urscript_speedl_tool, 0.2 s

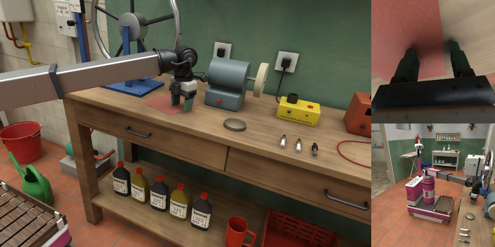R 9 362 819, -1 100 0, 73 1 -68, 55. Camera 379, 3 48 88, 100 -7 0

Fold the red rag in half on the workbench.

speedl(in_tool([0.000, -0.001, 0.015, 0.00, 0.00, 0.00]), a=5)
rq_move(106)
